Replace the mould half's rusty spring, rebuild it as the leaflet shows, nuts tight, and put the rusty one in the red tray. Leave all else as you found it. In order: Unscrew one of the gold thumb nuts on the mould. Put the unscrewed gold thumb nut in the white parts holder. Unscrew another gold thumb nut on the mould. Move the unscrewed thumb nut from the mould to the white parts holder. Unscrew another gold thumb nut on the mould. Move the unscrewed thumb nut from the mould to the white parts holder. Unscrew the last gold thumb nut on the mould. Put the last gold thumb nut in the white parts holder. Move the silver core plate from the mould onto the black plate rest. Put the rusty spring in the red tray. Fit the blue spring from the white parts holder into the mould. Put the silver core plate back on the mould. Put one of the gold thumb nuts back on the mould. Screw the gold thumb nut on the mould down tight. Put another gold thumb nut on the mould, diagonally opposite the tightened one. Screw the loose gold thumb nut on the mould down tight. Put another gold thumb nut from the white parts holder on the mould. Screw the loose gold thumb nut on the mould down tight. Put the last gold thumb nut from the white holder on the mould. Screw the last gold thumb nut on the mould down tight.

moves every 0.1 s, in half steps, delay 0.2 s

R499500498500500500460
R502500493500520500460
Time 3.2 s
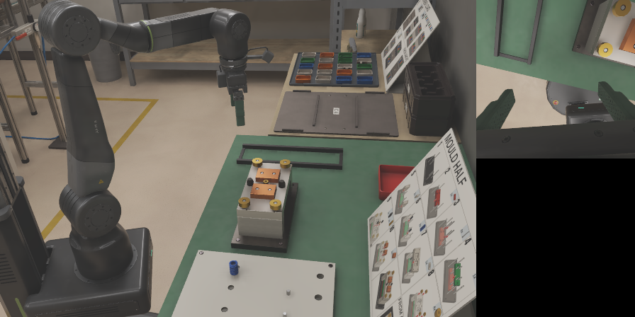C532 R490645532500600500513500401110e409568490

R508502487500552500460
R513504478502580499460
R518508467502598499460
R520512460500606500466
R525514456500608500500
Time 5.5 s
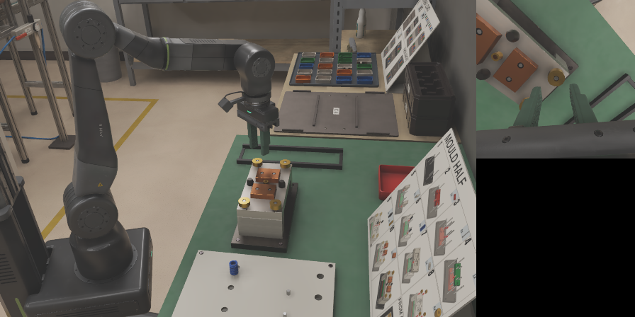C532 R503660510500600500441500581036e418570490

R497500500
R492506496
R488512494
R491520494
R496526498500498500500
R500530500
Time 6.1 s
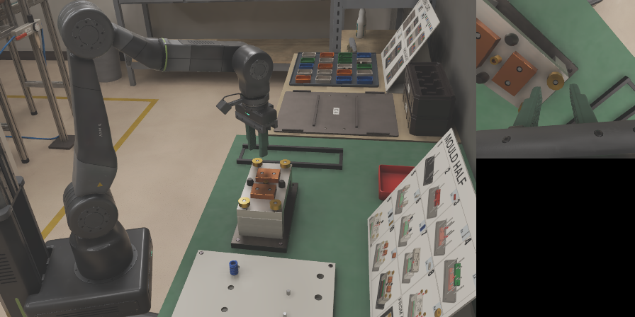C532 R501661509500600500441500581036e417569489

R500532500
R497526500
R497516500
hold
hold
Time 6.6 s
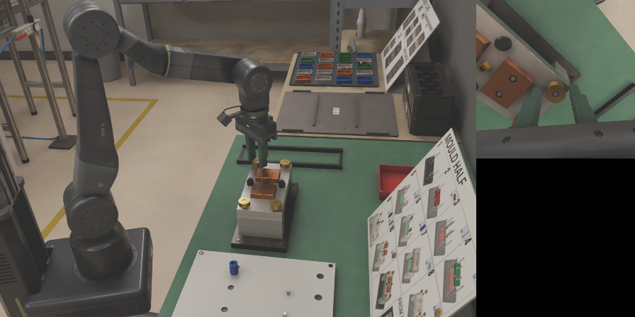C532 R501669509500600500440500580036e420570490

R499498498500500500464
hold
hold
hold
hold
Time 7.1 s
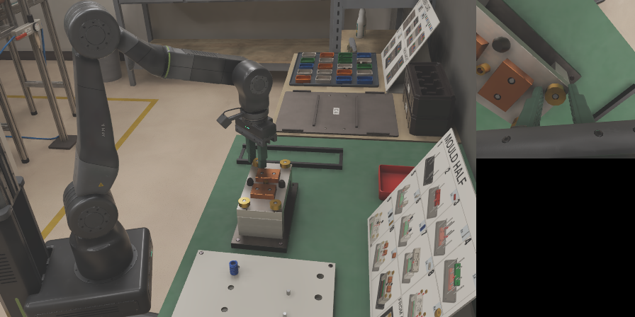C532 R501670509500600500440500580026e420570491

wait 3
R500500500500450500500
R500500500500400500500
R500500500500384500500
R500500500502382499500
R498500501502380499500
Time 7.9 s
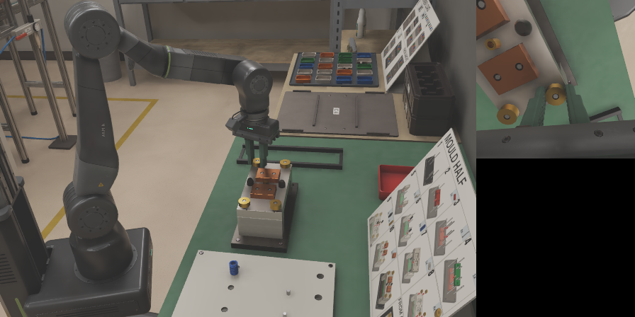C532 R501670509500600500410500544025e420570491

R498500501499382498500
R498500501499382498500
R498500501500380500500
R498500501500380500500
R497500500500382500500
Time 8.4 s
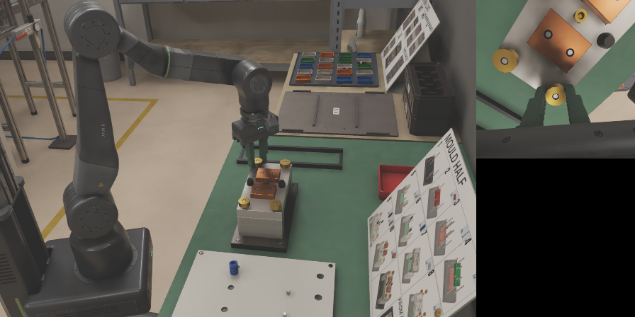C532 R501670509500600499421500438025e420570491

R497500500500382500500
R497500500500380500500
R497500500500380500500
R497500500500382500500
R497500500500382500500
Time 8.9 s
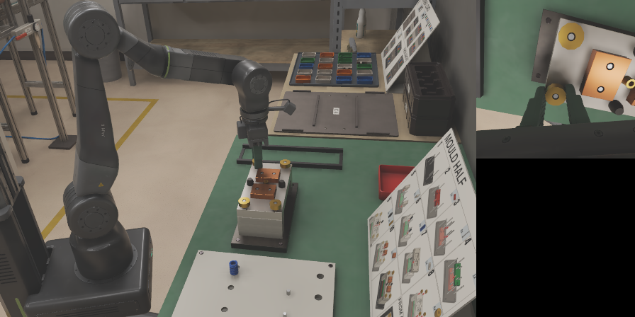C532 R501670509500600500522500402025e420570490

R497500500500382500500
R497500500500380500500
R499500498500380500500
R499500498500382500500
R499500498499382498500
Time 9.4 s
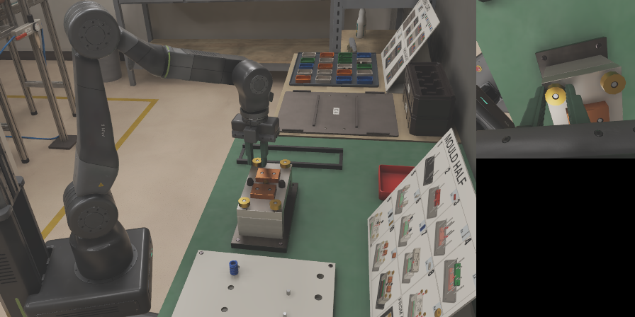C532 R501670509500600500599500488025e420570491

R499500498499380498500
R499500498500380500500
R499500498500382500500
R499500498500382500500
R500500500502380499500
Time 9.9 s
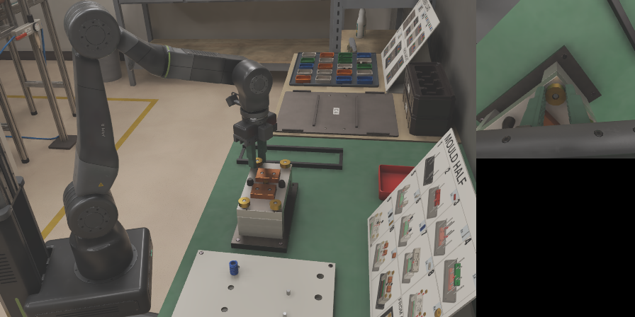C532 R501670509500600500563500578025e420570491

R500500500502388499510
R500500500500430500509
hold
hold
R497500500502508499500
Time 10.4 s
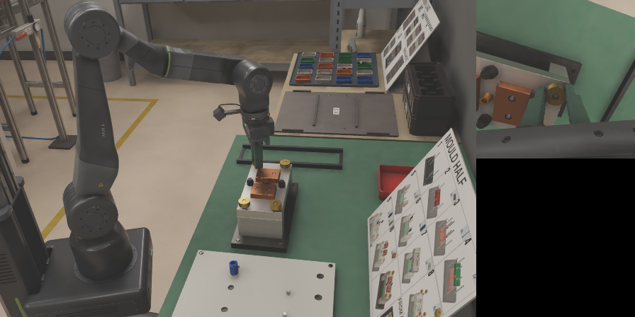C532 R501670509499600500481500598034e420570491

R497498500502550499500
R499498498500596500500
R499498498500616500500
R499500498500618500500
R500500500500618500500
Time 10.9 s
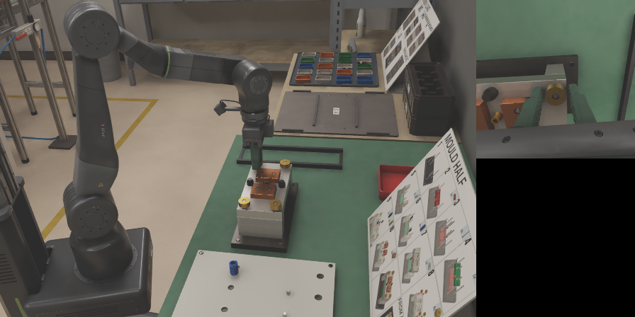C532 R501670509500600500539500592034e420570490

R500500500500618500500
R498498501500618500500
R497498500500620500500
R499498498500620500500
R499500498501618502500
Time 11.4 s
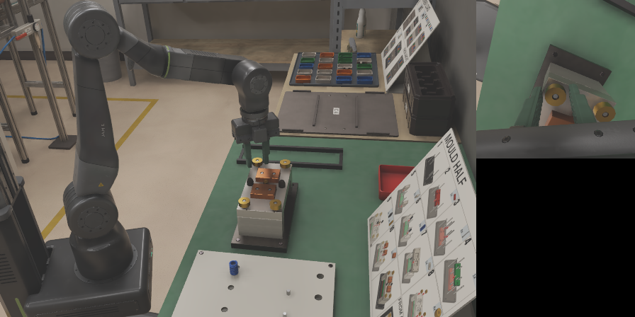C532 R501670509500600500600500505034e420570490

R499500498501618502500
R499500498500620500500
R498498501500620500500
R498498501500618500500
R499498498500618500500
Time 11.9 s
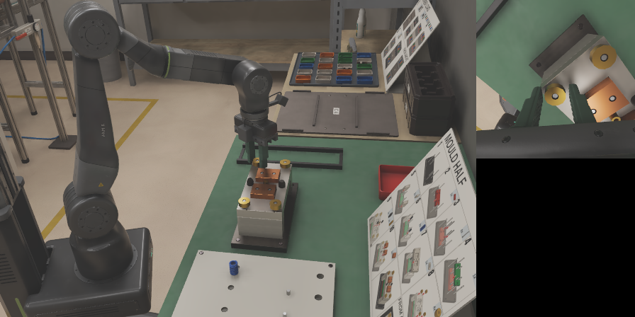C532 R501670509500600500548500412034e420570490

R499500498500618500500
R499500498500618500500
R498500501500620500500
R498498501500620500500
R499498498502610499466
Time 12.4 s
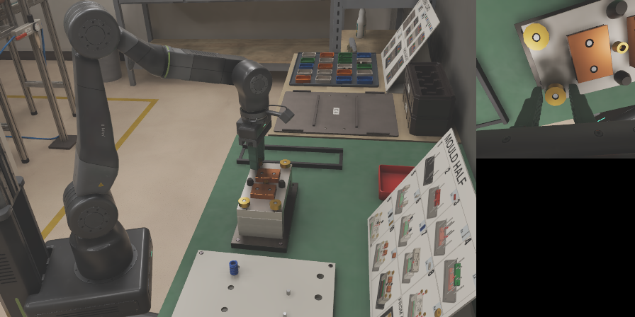C532 R501670509500600500451500413034e420570491

R499500498502568499500
R499500498500524500500
R500500500500504500500
hold
hold
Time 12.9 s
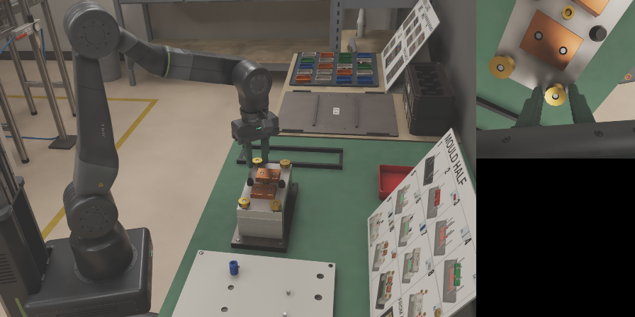C532 R501670509500600500408500460026e420570491

R497498500500492500500
R497498500500450500500
R497498500500404500500
R499498498500384500500
R499498498500382500500
R499498498500382500500
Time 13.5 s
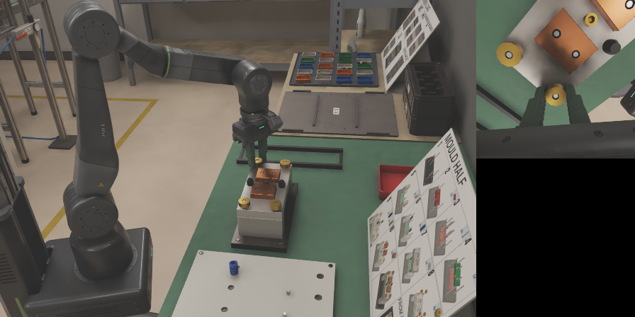C532 R501670509500600500429500429026e420570490

R497498500500382500500
R498498501500382500500
R497498500500380500500
R499498498500380500500
R499498498500382500500
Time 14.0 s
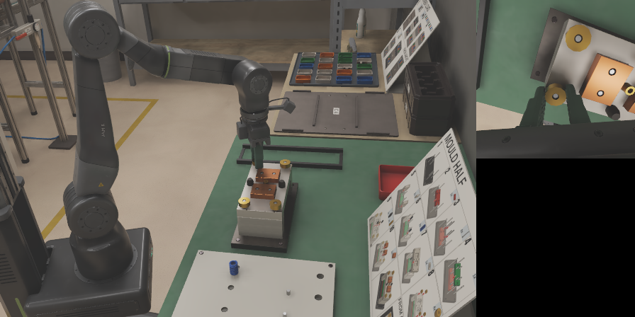C532 R501670509500600500532500405026e420570490

R499498498500382500500
R497498500500380500500
R497498500500380500500
R497498500500382500500
R499498498500382500500
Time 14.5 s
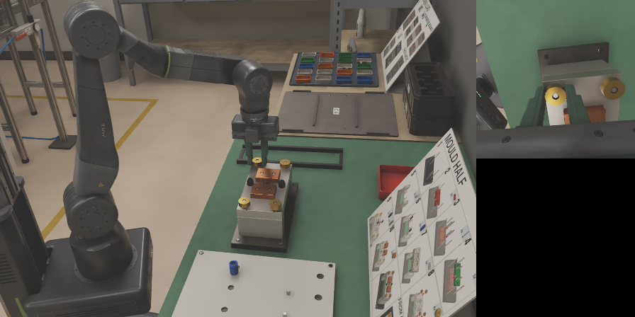C532 R501670509500600500600500500026e420570491

R499498498502380499500
R499498498502380499500
R497498500502382499500
R498498501502382499500
R498498501502388499510
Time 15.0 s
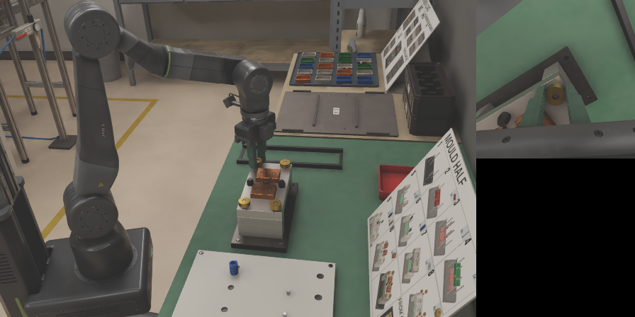C532 R501670509499600500544500590026e420570491

R499498498502430499508
R499498498502476499500
hold
hold
hold
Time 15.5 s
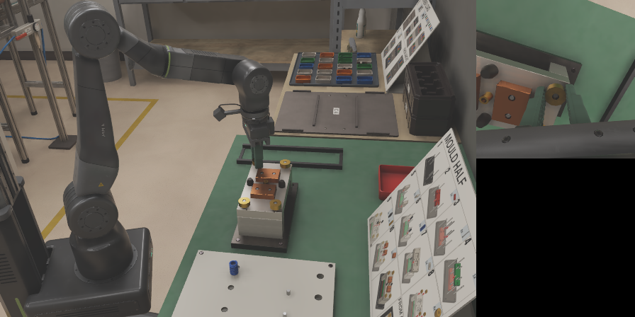C532 R501670509500600500481500598026e420570491

R498500501500500500500
hold
hold
hold
R499498498500550500500
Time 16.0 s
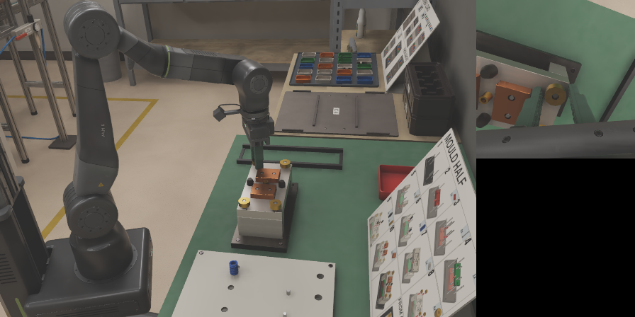C532 R501670509500600500481500598034e420570490

R499498498500600500500
R499498498500616500500
R499500498500618500500
R499500498500620500500
R497500500500620500500
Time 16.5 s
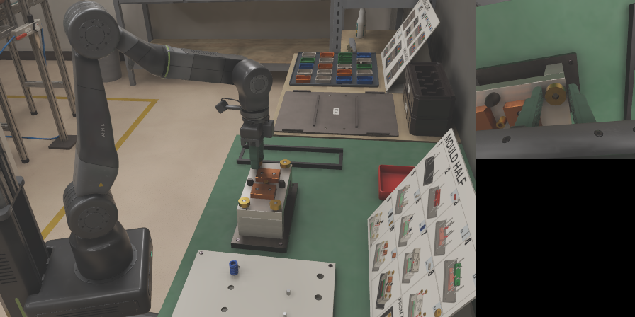C532 R501669509500600500548500588034e420570490

R498498501500618500500
R500498500500618500500
R499500498500618500500
R499500498500618500500
R500498500500620500500
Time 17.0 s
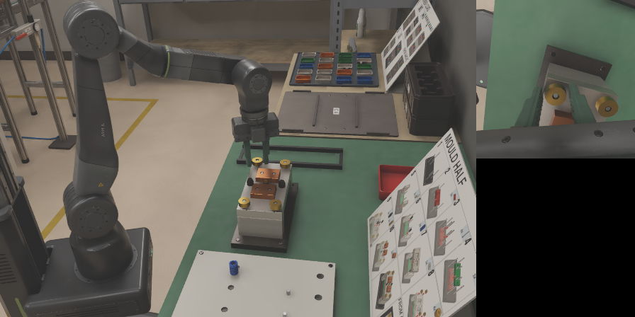C532 R501669509500600500600500505034e419570490

R500498500500620500500
R497500500500618500500
R497500500500618500500
R499498498502620499500
R499498498502620499500
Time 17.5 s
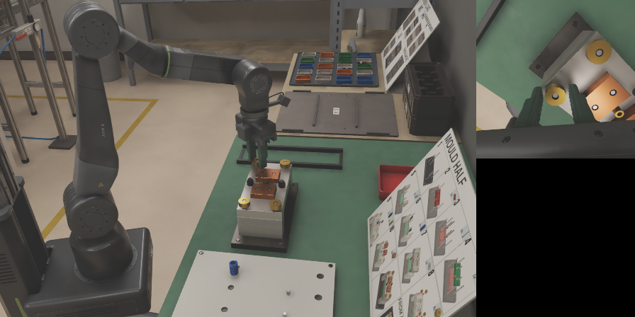C532 R501670509500600499538499408034e420570491

R499500498501618502500
R498500501501618502500
R500500500500618500500
R497498500500618500500
R499498498500620500500
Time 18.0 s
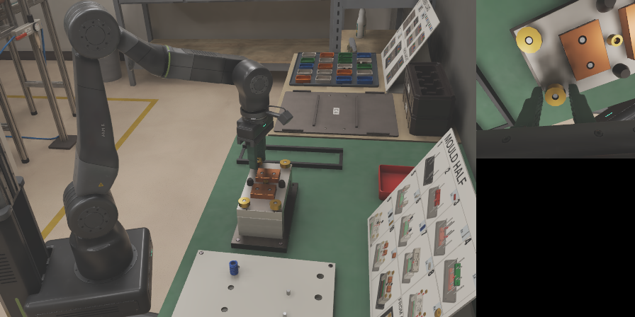C532 R501669509500600500433500426034e420570491

R499498498500620500500
R499500498500618500500
R498500501502610499466
R498500501502570499500
hold
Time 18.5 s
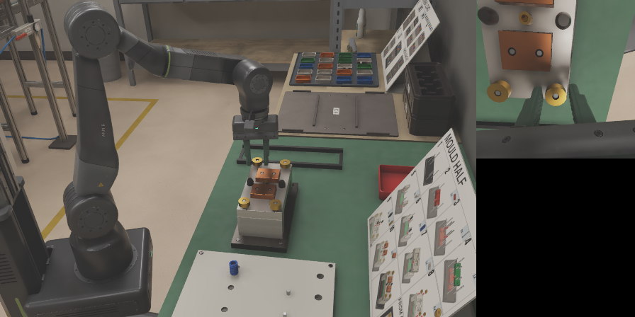C532 R501669509500600500404500527034e420570490

R499498498
hold
hold
R499498498500492500500
R499498498499450498500
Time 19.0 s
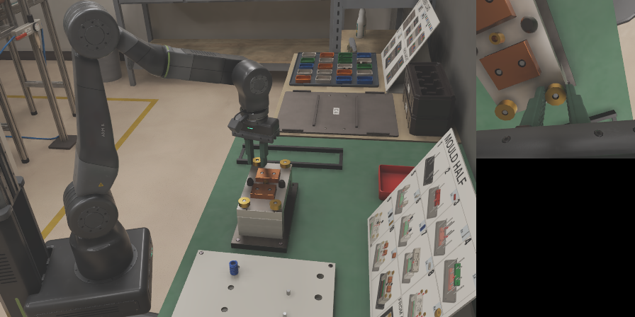C532 R501670509500600501411500546025e420570490

R499498498499406498500
R499498498499386498500
R499498498499382498500
R499498498499380498500
R499498498499380498500
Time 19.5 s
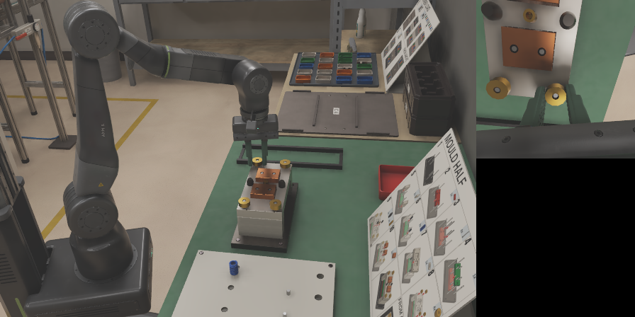C532 R501670509500600500401500489025e420570490

R499498498500382500500
R499498498500382500500
R499498498500380500500
R499498498500380500500
R499498498499382498500
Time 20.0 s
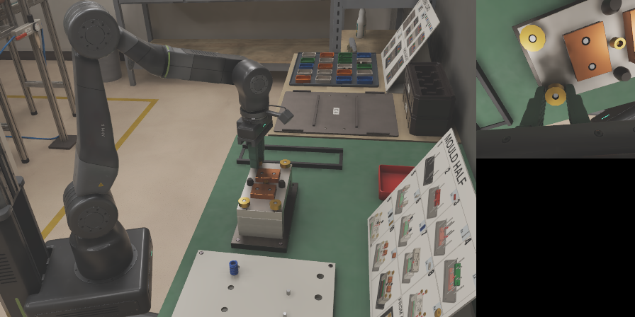C532 R501669509500600500477500403025e420570490

R499498498499382498500
R499498498500380500500
R499498498500380500500
R499498498499382498500
R499498498499382498500
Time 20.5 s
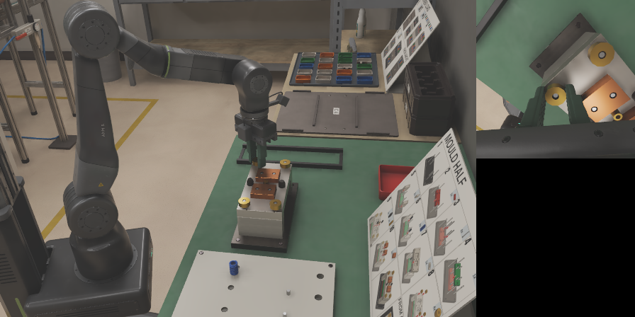C532 R501669509500600500571500429025e420570490

R499498498500380500500
R499498498500380500500
R499498498499382498500
R499498498500382500500
R499498498500380500500
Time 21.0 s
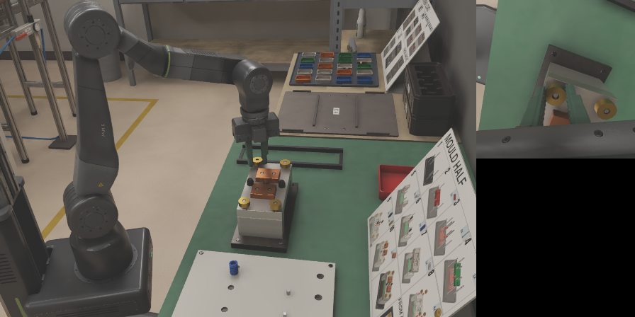C532 R501669509500600500590500543025e420570490

R499498498502380499500
R499498498500382500500
R499498498500390500510
R499498498502430499509
hold
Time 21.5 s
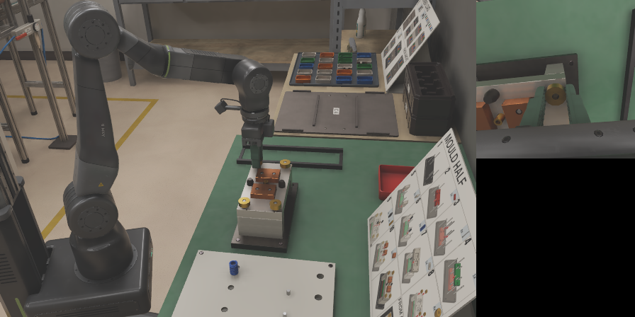C532 R501669509500600500511500599025e420570490

R499498498500496500500
hold
hold
hold
hold
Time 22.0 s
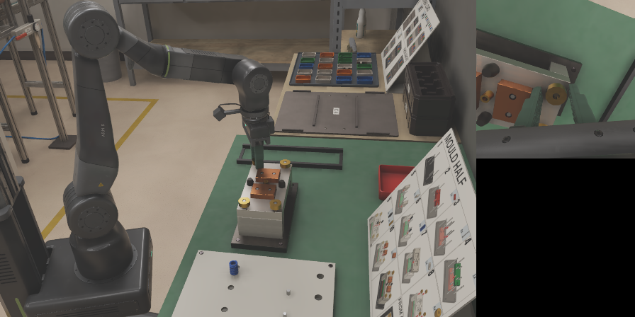C532 R501669509500600500480500598034e420570490

R498500501500550500500
R498500501500600500500
R497500500500618500500
R499498498500618500500
R499498498500618500500
R499500498500620500500
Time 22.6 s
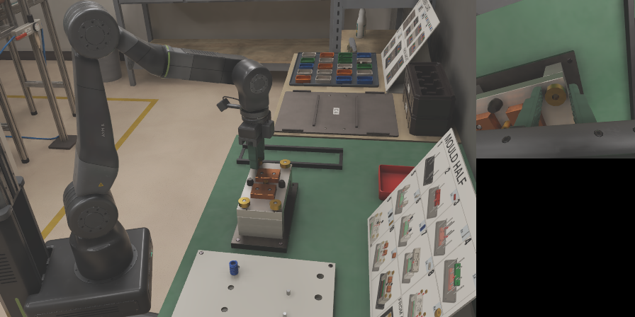C532 R501669509500600500558500582034e420570490

R497500500500620500500
R498498501500618500500
R500498500500618500500
R499500498500620500500
R499500498500620500500
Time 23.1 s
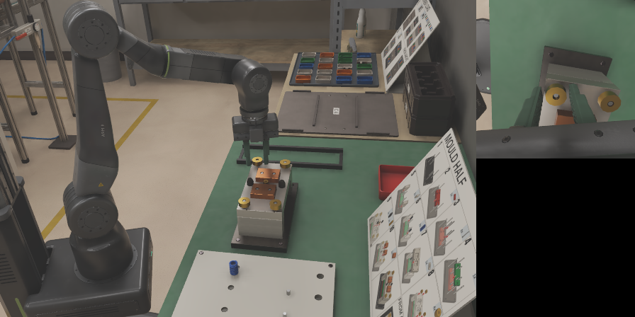C532 R501669509500600500600500495034e419570490

R499498498502618499500
R500498500502618499500
R497500500501618502500
R498500501501618502500
R500498500500620500500
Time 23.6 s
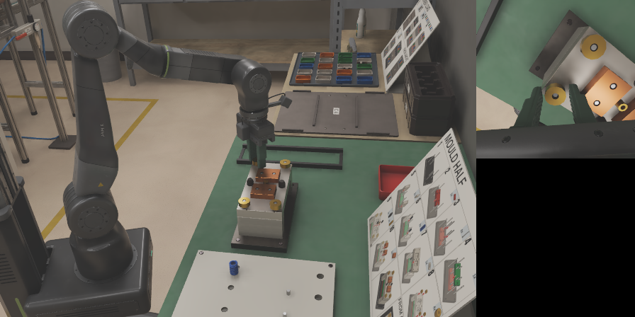C532 R501669509500600500528500404034e419570490

R499498498500620500500
R499500498500618500500
R499500498500618500500
R497500500502618499500
R497498500502620499500
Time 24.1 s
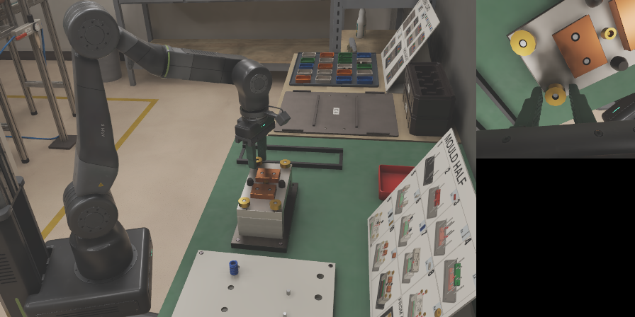C532 R501669509500600500433500425034e420570490

R499498498501620502500
R500498500501618502500
R500500500500610500466
R498500501499570498500
hold
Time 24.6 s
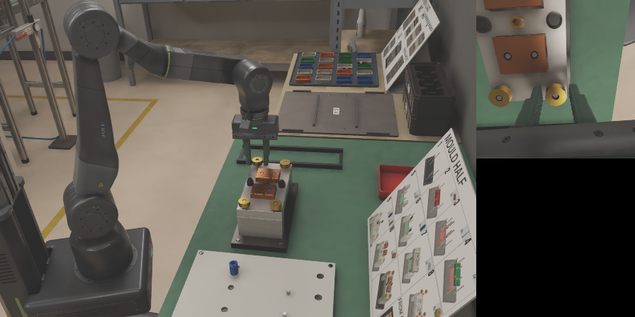C532 R501669509500600500404500527034e420570490

R499498498
hold
hold
R499498498500492500500
R499498498500450500500
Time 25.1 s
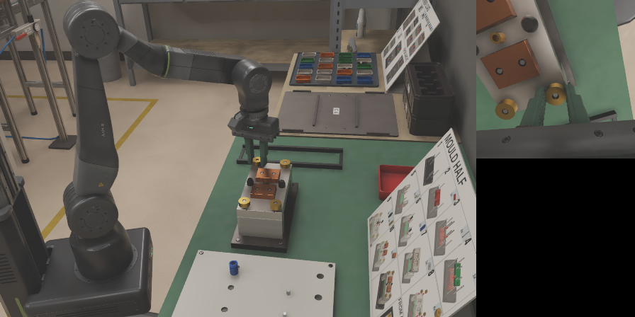C532 R501669509500600500411500546025e419570490

R499498498500406500500
R499498498500386500500
R499498498500382500500
R499498498500382500500
R499498498500382500500
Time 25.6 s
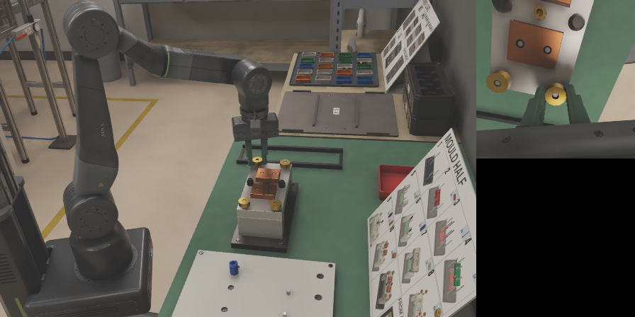C532 R501669509500600500405500467025e419570490

R499498498500380500500
R499498498499380498500
R499498498499382498500
R499498498500382500500
R500498500500380500500
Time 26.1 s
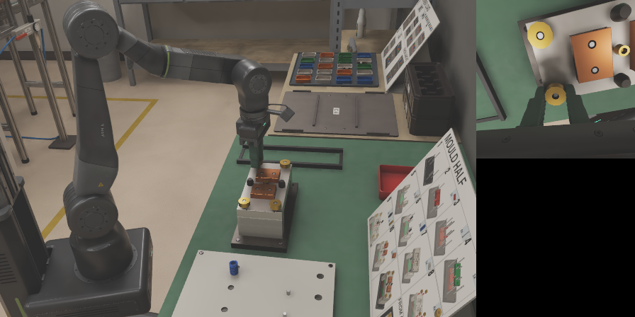C532 R501669509500600500477500403025e419570490

R500498500499380498500
R500498500499380498500
R500498500499382498500
R500498500499382498500
R500498500499380498500
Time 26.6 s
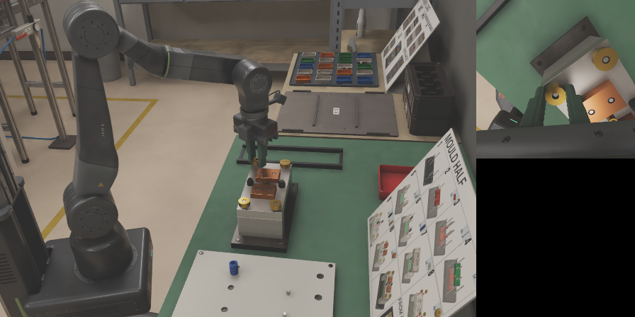C532 R501669509500600500584500446025e419570490

R500498500499380498500
R498498501499382498500
R498498501500382497500
R498498501502380499500
R497498500500380500500
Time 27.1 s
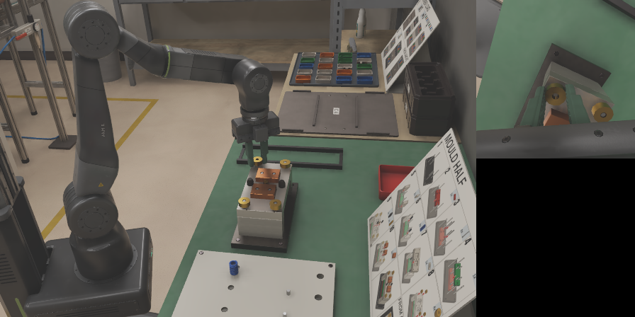C532 R501669509500600500585500553025e420570490

R497498500500382500500
R497498500500382500500
R497498500500390500510
R497498500500430500509
R497498500500474500500
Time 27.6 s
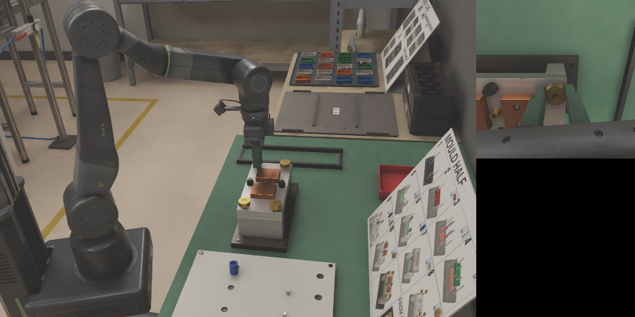C532 R501669509500600500492500600025e420570490

hold
hold
hold
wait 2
R499500498502550499500
R499500498502600499500
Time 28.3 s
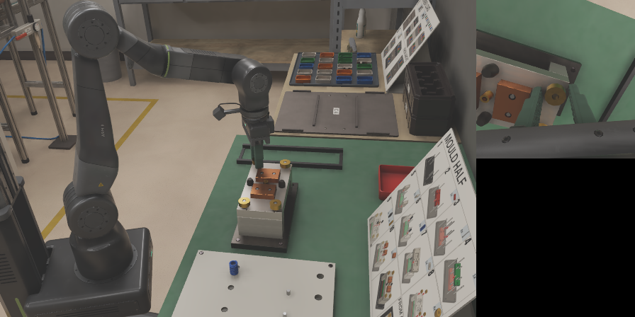C532 R501669509500600500480500598034e419570490

R499498498500618500500
R500498500500618500500
R498500501500618500500
R497500500501618502500
R499498498501620502500
